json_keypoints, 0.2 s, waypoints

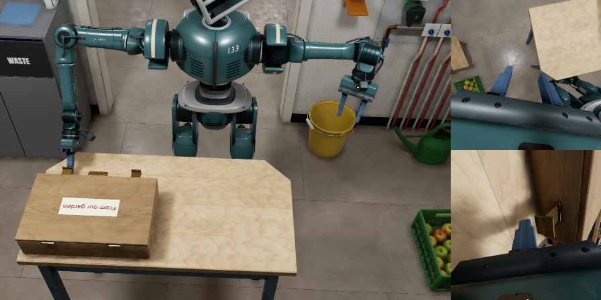R 326 -543 32, 72 0 -69, 69 -1 72, 0. L 368 441 421, 34 -16 -93, -43 -90 0, 50. Base. Camera 1552 27 1586, -66 1 -75, -2 100 3
{"right": {"points": [239.9, -543.0, 114.8, 319.4, -543.3, 24.4, 333.3, -543.5, 38.8]}, "left": {"points": [327.2, 460.0, 532.3, 353.5, 409.1, 421.2, 383.4, 472.2, 421.3]}, "base": [0.0, 0.0, 0.000]}

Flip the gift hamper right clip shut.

{"right": {"points": [246.0, -546.9, 118.8, 325.4, -547.2, 28.3, 339.4, -547.4, 42.8]}, "left": {"points": [328.2, 460.1, 532.6, 353.9, 409.4, 421.3, 383.6, 472.6, 421.3]}, "base": [0.0, -0.2, 0.000]}
